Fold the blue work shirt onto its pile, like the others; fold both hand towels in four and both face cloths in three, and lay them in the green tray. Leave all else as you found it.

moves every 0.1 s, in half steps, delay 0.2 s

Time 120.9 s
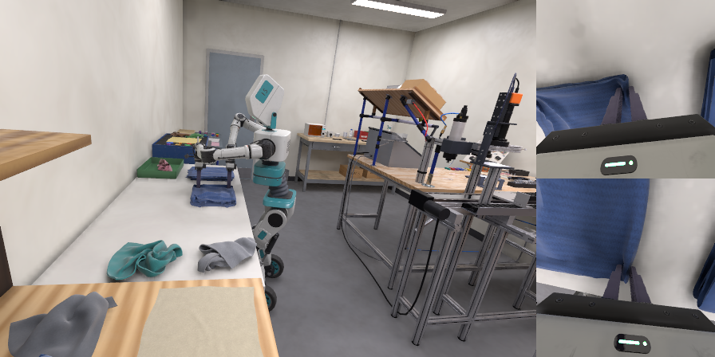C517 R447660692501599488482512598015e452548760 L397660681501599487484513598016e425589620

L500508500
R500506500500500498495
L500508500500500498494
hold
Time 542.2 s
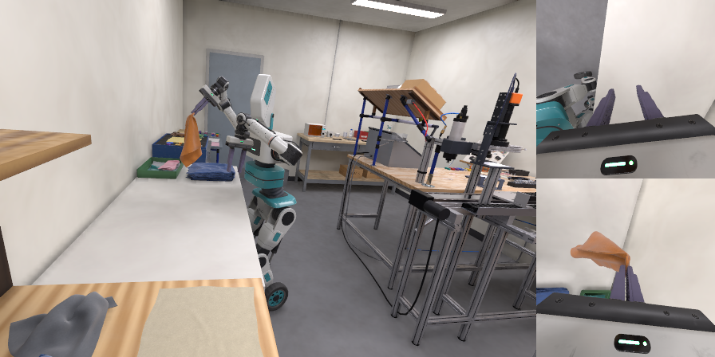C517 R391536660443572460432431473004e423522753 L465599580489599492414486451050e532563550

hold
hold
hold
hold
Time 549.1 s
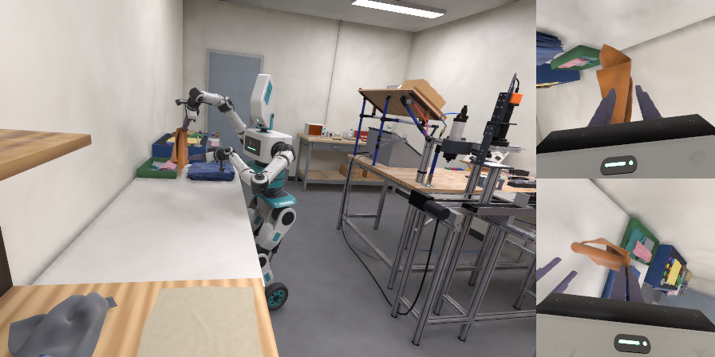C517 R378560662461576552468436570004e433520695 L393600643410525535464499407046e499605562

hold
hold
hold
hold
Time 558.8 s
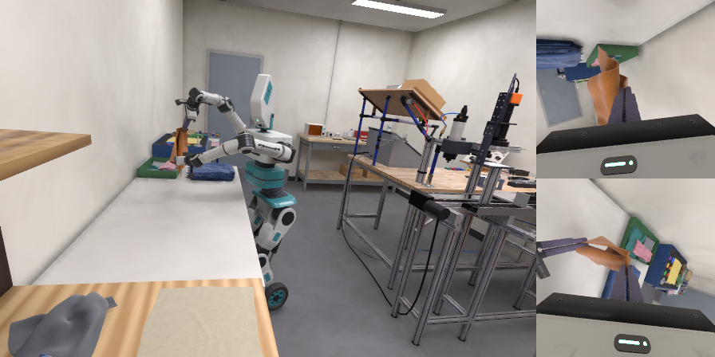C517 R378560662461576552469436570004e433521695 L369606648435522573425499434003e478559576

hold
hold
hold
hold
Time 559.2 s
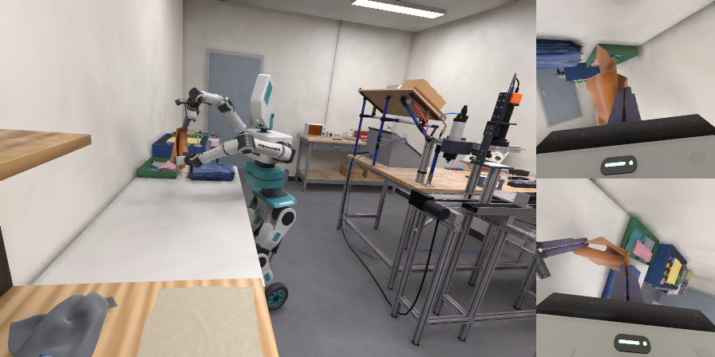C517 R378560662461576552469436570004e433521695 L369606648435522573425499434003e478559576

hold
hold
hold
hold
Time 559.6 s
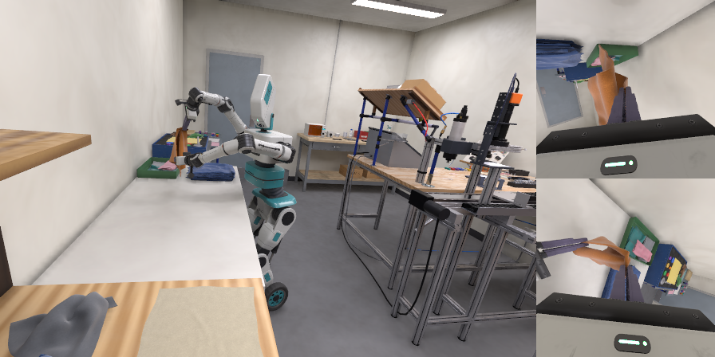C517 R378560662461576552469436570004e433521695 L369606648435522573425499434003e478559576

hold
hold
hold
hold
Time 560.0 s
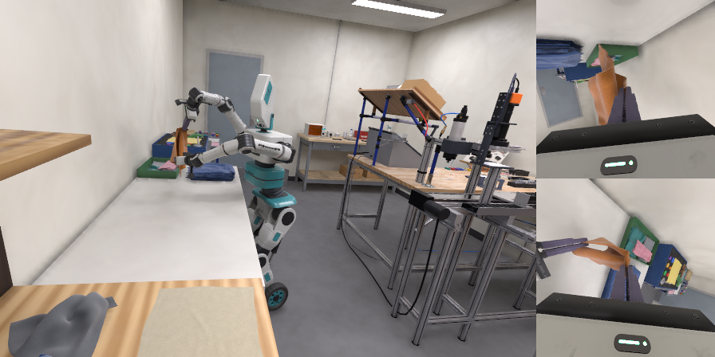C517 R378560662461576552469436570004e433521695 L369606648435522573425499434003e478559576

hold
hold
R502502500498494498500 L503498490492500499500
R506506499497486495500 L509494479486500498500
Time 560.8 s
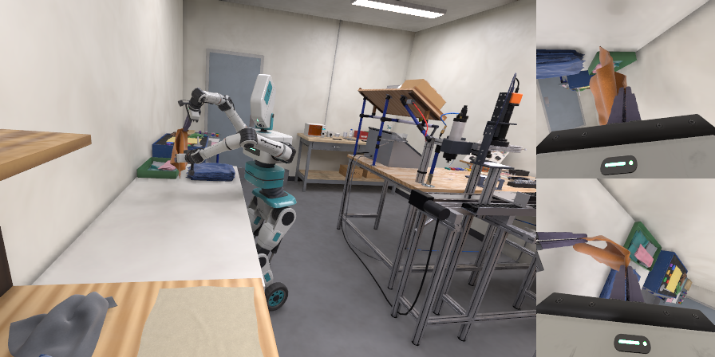C517 R380562662458579545457439566004e432517702 L372605642436533569425491435003e481549576

R508516499495476491500 L517488464474502496500e522450513
R508516499495474491500 L519488464474502496500e522452515
R510514499495474491500 L519488466474502496500e522454515
R510516499496476489500 L519488466474502496500e520458517
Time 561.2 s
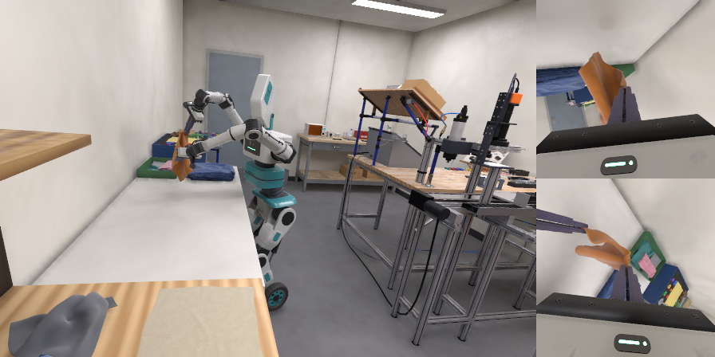C517 R381565661455583534441444558004e430515711 L377602634438547562424480439003e487539579

R508516497496476489500 L519488466474502496500e519460519
R508516497495476491500 L519488468476502497500e519460521
R510516497495474493500 L520488471477504495500e517464523
R510516499495474493500 L522486473475504492500e515468522
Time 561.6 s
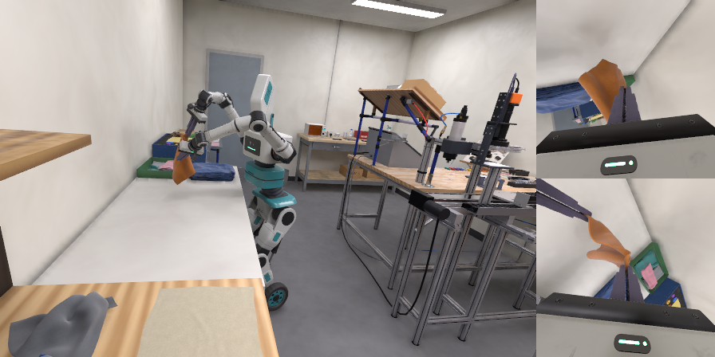C517 R383569661456587522427451548004e428515719 L381600626440560553422471444003e491530582

R508516497495474493500 L520486473475506492500e515472522
R508516497497474493500 L520486473477506493500e511476522
R508518499497474495500 L522486473477506491500e511478520
R508518499495474495500 L524484471475508490500e512480516
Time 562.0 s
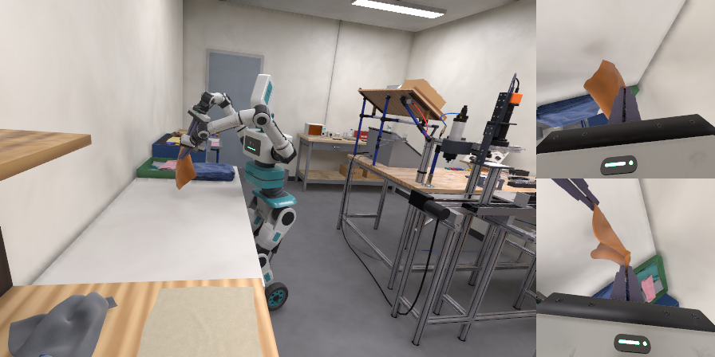C517 R385573660457589511417456533004e425516727 L386596620446572543418466453003e494523587

R510518499495474495500 L524484473475508492500e510482516
R510518497497474495500 L522482475477506493500e510484514
R508518497497474495500 L522484475477506491500e508488513
R508520497497474493500 L522482475477508493500e508488511
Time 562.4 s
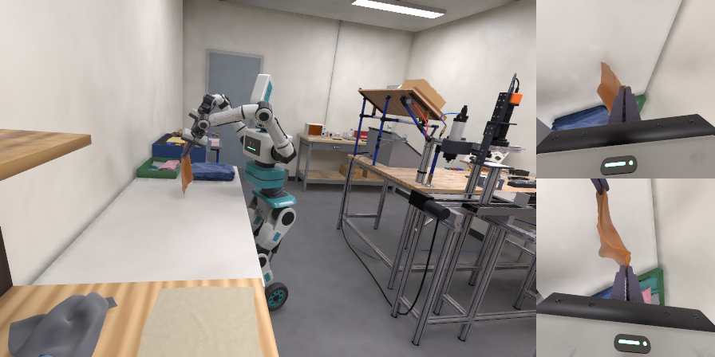C517 R387577659458591499410459517004e422518735 L391593614453582531414464464003e497519590

R510520499497474493500 L524482477477508493500e509490509
R510518499495474495500 L524480477477506491500e507490509
R510520499495474495500 L524480477477506491500e505492509
R508520499497474495500 L521482479477506493500e505492509
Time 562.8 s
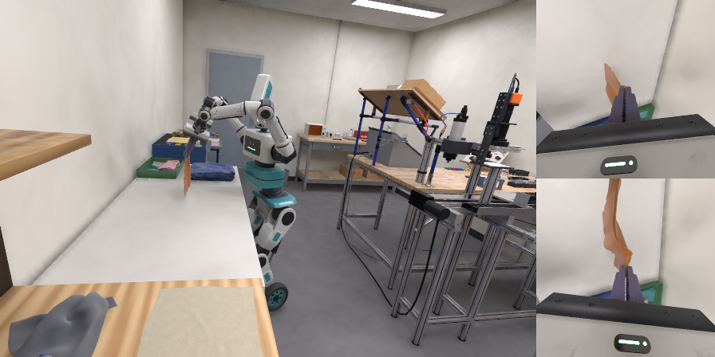C517 R390581659463592488407463500004e419523742 L396589608460590518410465475003e499517592

R506516499497480495500 L518486484481506493500e505496507
R504510499498486498500 L514488490486504496500e501498504
R502506500 L507494495
R502502500500498500500
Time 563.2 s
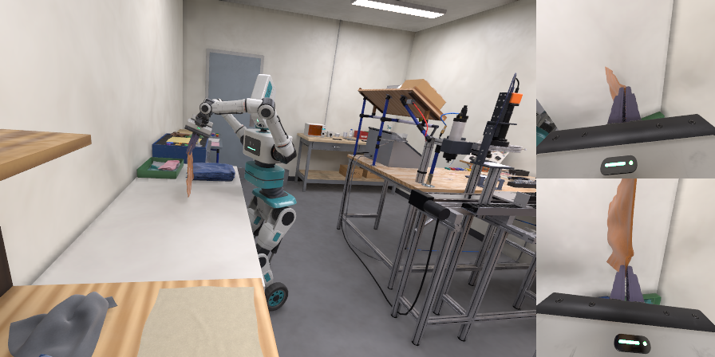C517 R391585658468593481407465487004e416527746 L400585605464593507408466483003e500516594

hold
R500500500
hold
hold
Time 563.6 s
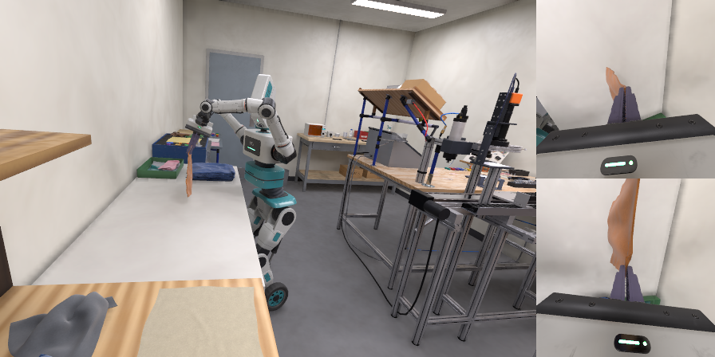C517 R391585658468593480407465486004e416527747 L401585604464593506408466483003e500516594

hold
hold
hold
hold
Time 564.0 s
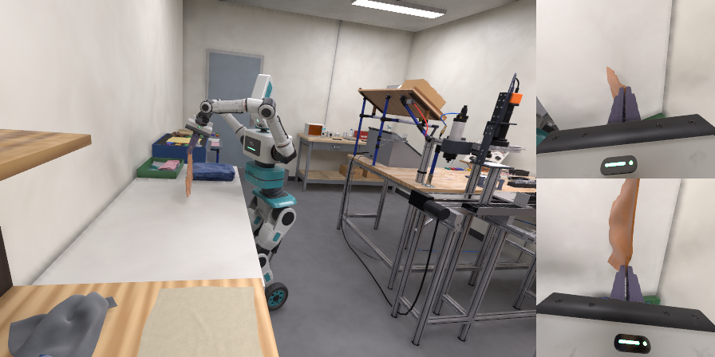C517 R391585658468593480407465486004e416527747 L401585604464593507408466483003e500516594

hold
hold
hold
hold
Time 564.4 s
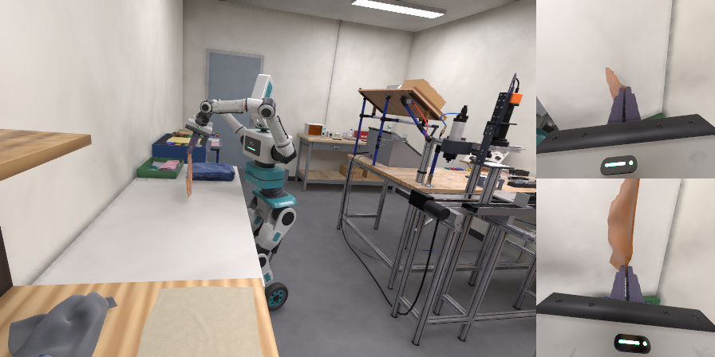C517 R391585658468593480407465486004e416527747 L401585604464593507408466483003e500516594

hold
hold
hold
hold
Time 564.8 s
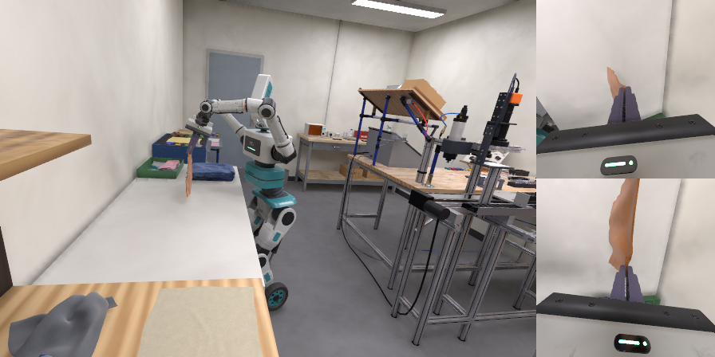C517 R391585658468593480407465486004e416527747 L401585604464593507408466483003e500516594

hold
hold
hold
hold
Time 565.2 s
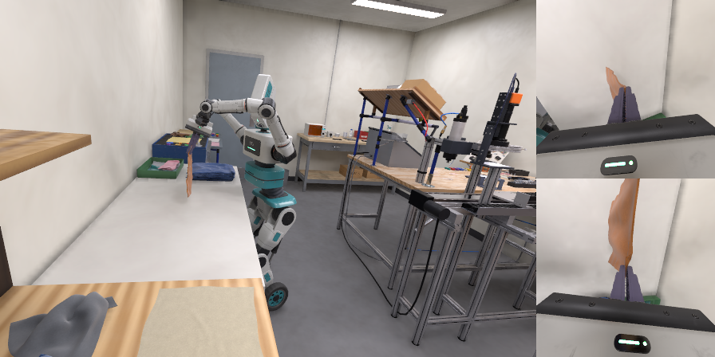C517 R391585658468593480407465486004e416527747 L401585604464593507408466483003e500516594

hold
hold
hold
hold
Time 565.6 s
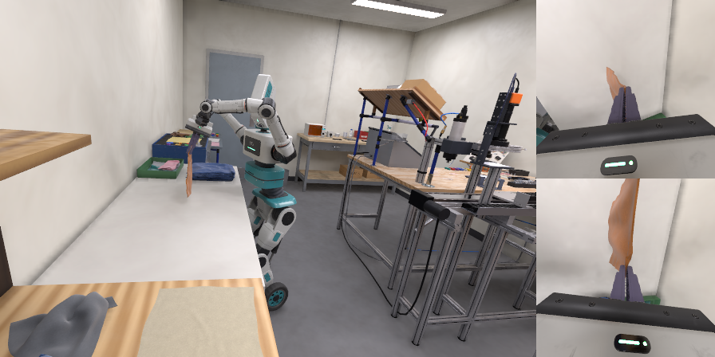C517 R391585658468593480407465486004e416527747 L401585604464593507408466483003e500516594

hold
R484502498 L487502492e487512490
R469506493500500502500 L472506482e475524480
R459514488499500504500 L462516472499500504500e472536470
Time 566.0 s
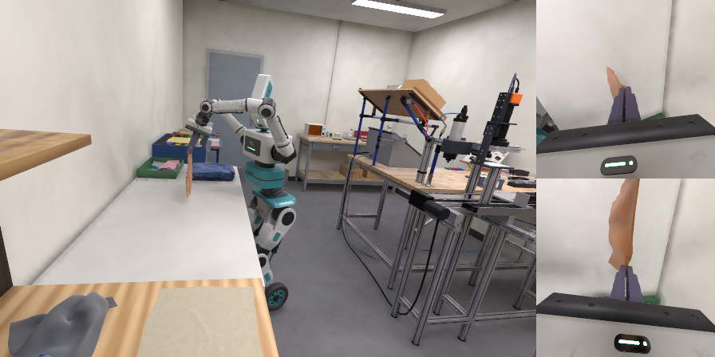C517 R390585658468593480407465486004e416527746 L400585604464593506408466483003e499517593

R458522484499500506500 L460524468e473542464
R469534479 L472534468e475546462
R483544477500500498500 L485544467500500498500e481544463
R494552483501500494500 L496552475501502496500e486536474
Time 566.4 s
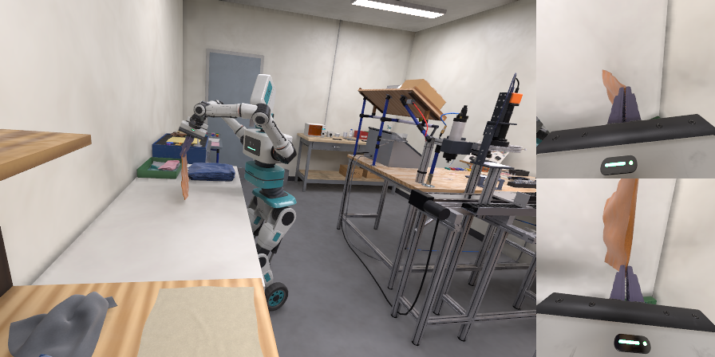C517 R382590655466592480408463486004e413529743 L392590597463593507408465483003e493526585

R503556490501500494500 L504556484501502494500e489530478
R518556501501500494500 L519554495499500494500e500526474
R532552505501500492500 L532550501499500492500
R539548508501500492500 L540548504499500492500
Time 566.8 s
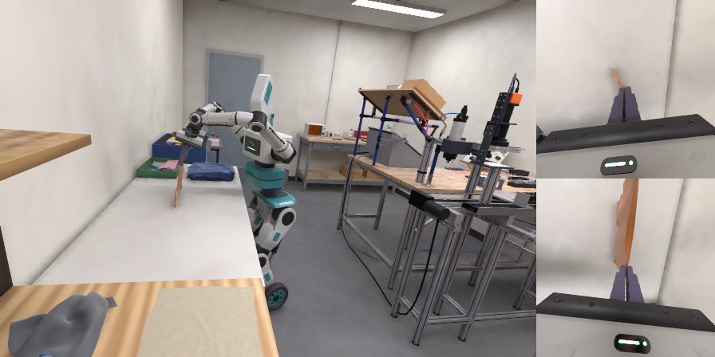C517 R383602652470593480407467486004e410532740 L393602594467594508406469484003e491533579

R541546510503498492500e498504502 L542546506501500492500
R543546510503498490500 L544544504501500492500
R545544509501500490500 L548542505501500490500e515508480
R547544511501500490500 L547540507501502492500e516514474
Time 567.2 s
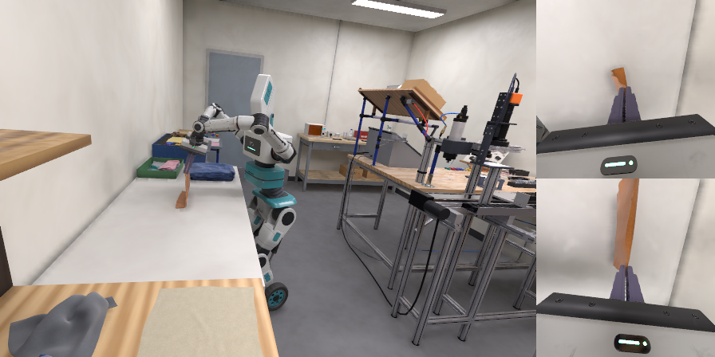C517 R391612653475595481405472485004e409534740 L402613595472596508405474484003e494534576

R549542511503500492500 L549540507499502492500e517510478
R551540511503500492500 L550540505499500492500
R551538511501500492500 L552538506501500490500
R549540511501500490500 L551538507501500490500e517516478
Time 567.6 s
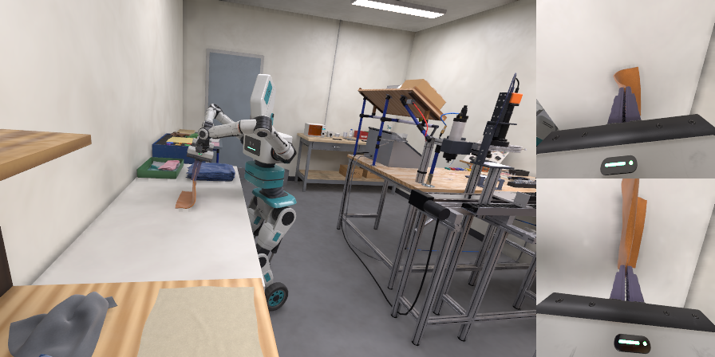C517 R402621655480596482404478485004e408535739 L412622597477597509404479484003e498536571

R549542511503500490500 L549538507501500492500e516520476
R549540511503500492500 L549538507501500492500
R549540511501500492500 L549538507501500492500
R549540511501500492500 L549538507499502492500e515522480
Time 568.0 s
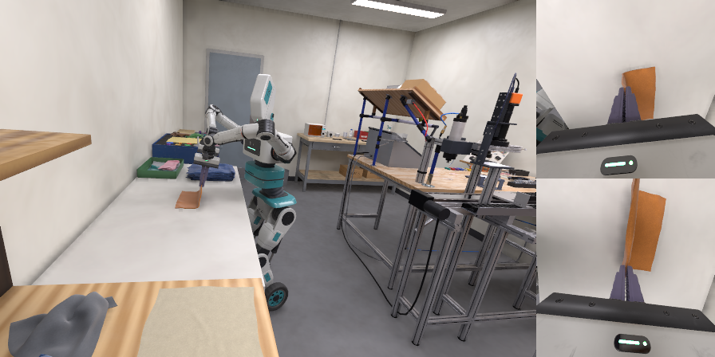C517 R412630656486597483403483484004e406537737 L423630599483598511402485484003e502539566

R549540509501498492500 L551540507499502492500e515526478
R551540509503498492500 L551540507501500492500
R549538509503500492500 L549540507501500492500
R549538511501500492500e496506473 L549540507501500492500e512526484
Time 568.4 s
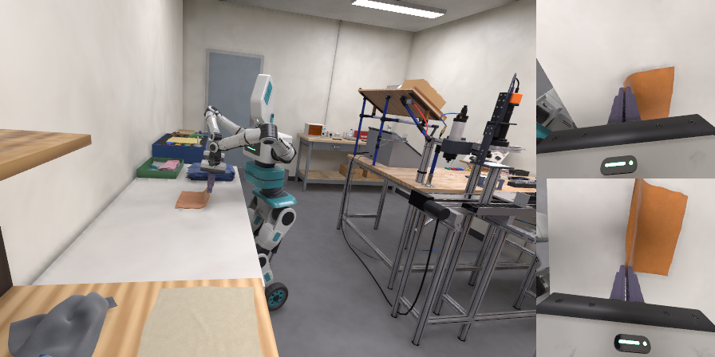C517 R423639658491598483402488483004e405539733 L433639601488599511402490485003e505544563

R549538511501500492500 L548538505501500492500e513532480
R549538509501500492500 L548538505501500492500
R549538511503500492500 L548538505501502492500e510526485
R549538511503500494500 L547538507501502492500e513534482
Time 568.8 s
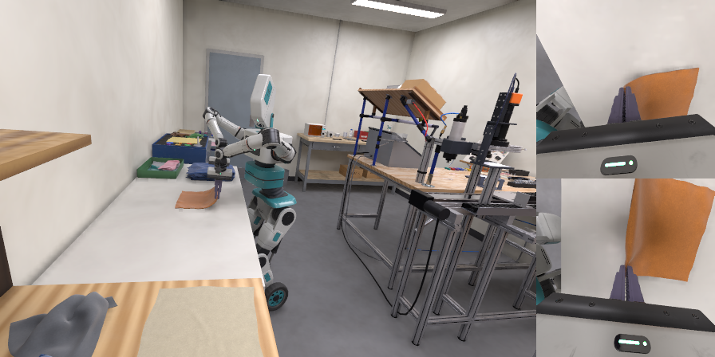C517 R433647660496599484402494483004e404541726 L444647602493599512401495484003e508549559

R549538511501500494500 L546536507501500494500e512528486
R539532510501500494500 L538528505499500496500e510520489
R527520508501500494500 L528518504499500496500e505520493
R515510506 L514508502e503510496
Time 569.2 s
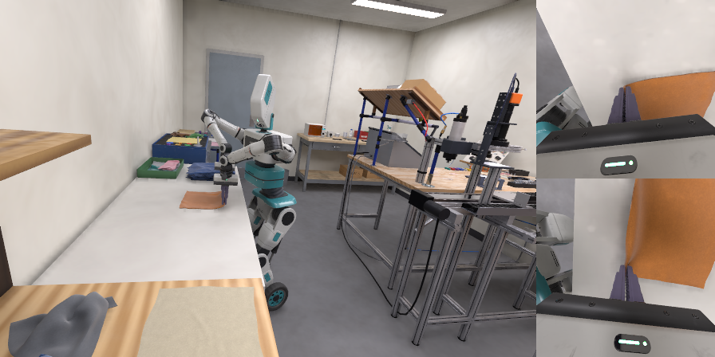C517 R442655661500599485401497483004e403545719 L453655604497599513401499485003e511555555

hold
L500500498
hold
R500500502502500500500
R498492502504500499500 L496490497499500496500
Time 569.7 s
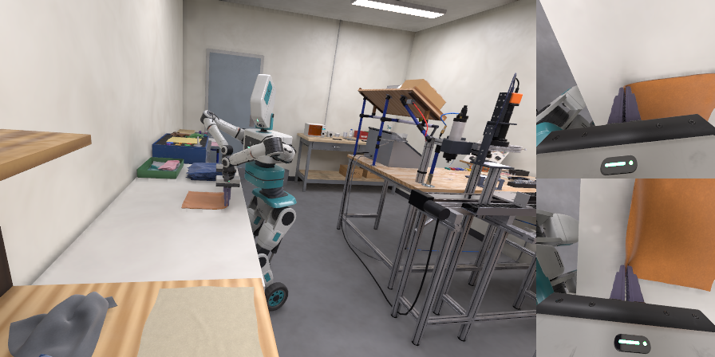C517 R444656662502599485401499483004e402546718 L455656604498599512401500485003e511556555

R493482503505500497500 L492478497499498494500
R488476502507500495500 L484468498497498493500
R484472500509498493500 L478464497495498491500
R478474499507498491500 L470468496497498490500
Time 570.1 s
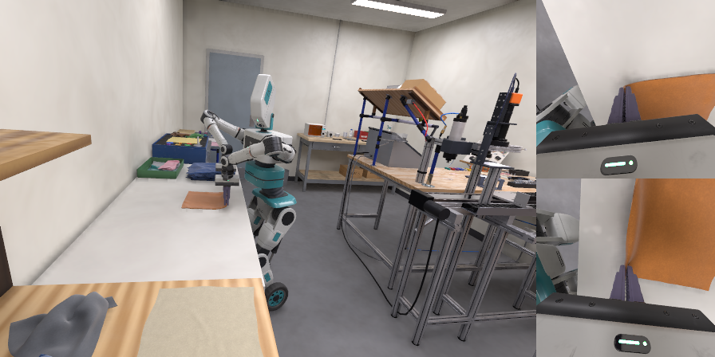C517 R443654662503599487401501483004e403545720 L454653604501599512401503484003e509554556

R472480498504500488500 L462474495499500490500
R468486499501500490500 L458478494499500490500
R466490499501500492500 L456482494501500492500
R466494497503500490500 L457492492501500492500
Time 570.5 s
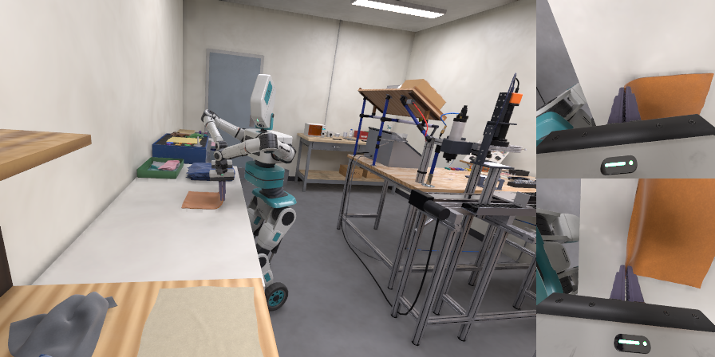C517 R438649661510599491402508482004e401546727 L447647603508599511402510484003e501553560

R464500497503500490500 L457498492501500490500
R464504497501500490500 L456504494501502490500
R466508499501500490500 L459510492499502490500
R466512497503498490500 L459514492499500490500
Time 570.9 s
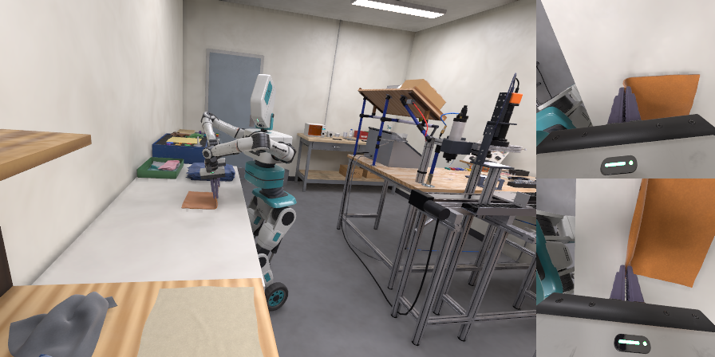C517 R430648660517598492403516482004e399551732 L438645602515598513403517484003e492556565

R466514497503498490500 L458518494501500490500
R470518500503500490500e494520497 L462524495501500490500
R472522500503500490500e495518495 L466528495499500490500
R476526499503500490500 L472534496499502492500
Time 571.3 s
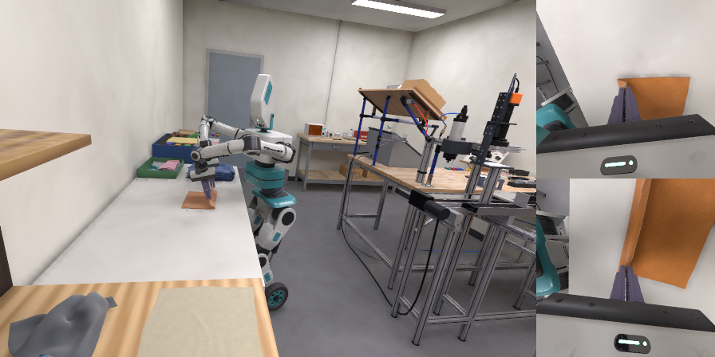C517 R423650659525597493405523482004e398556732 L429649601523596514404525485003e481562571

R480528499501500490500 L479538495499502492500
R488526500501500494500 L486532496501500494500
R493520503 L492522497
R498512502502498500500 L498512498498500500500
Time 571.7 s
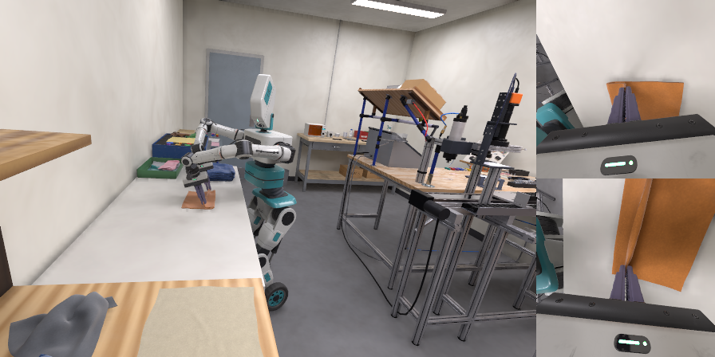C517 R418656659532594494407531482004e396562731 L423656600530594515406533486003e474570578

hold
hold
hold
R500502502500500500526 L500498498500500500527
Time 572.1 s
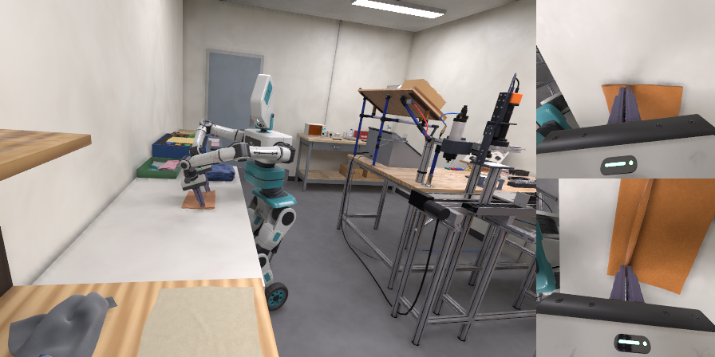C517 R418658659533594495407531482004e396563731 L423658600531594515407533486003e473571579

hold
hold
R502502502502500500500
hold
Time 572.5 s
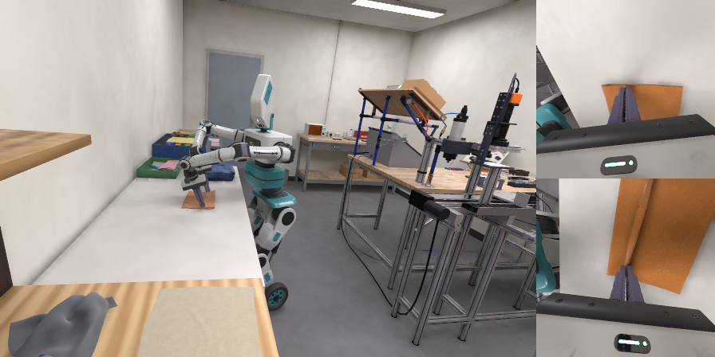C517 R418658659533594494407532482020e396563731 L423658600531594515407533486010e473571579

hold
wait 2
R498496500 L498498500
R496484497 L496484497
R492470497499502504500 L492468497499500504500
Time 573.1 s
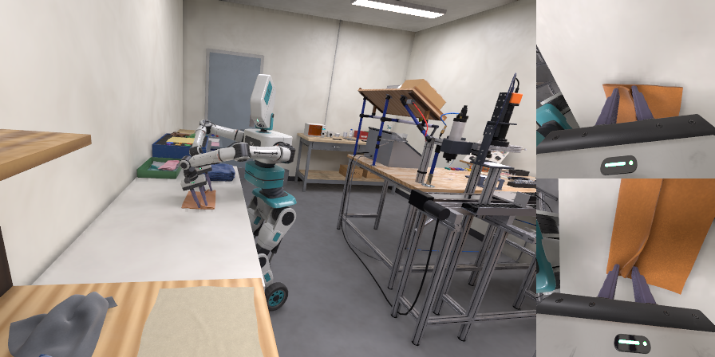C517 R418658659533594495407532482030e396563731 L423658600531594515407533486030e473571579

R480460499499502508500 L480458495497500508500
R465456501498500512500 L469456493496500512500
R452462499498500514500 L456462496498498516500
R443470500498500516500 L450472495498498516500
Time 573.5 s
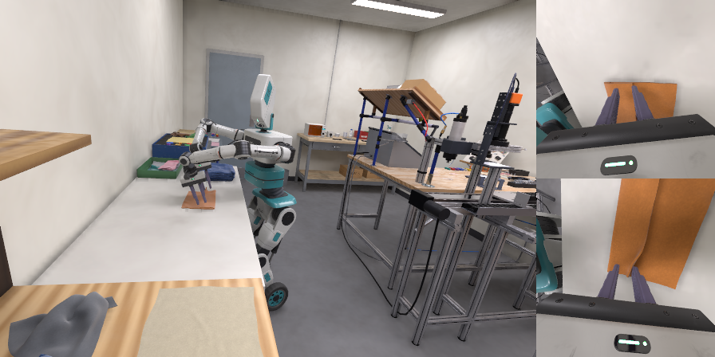C517 R415651659529596494405528483030e397558733 L420651599527595513405529485030e474566579

R437484499498502516500 L444486494498502516500
R434498498500504516500e504486501 L440500493497504518500
R436512499500504516500 L442514496497504518500
R442520498500504516500 L446522494495504518500
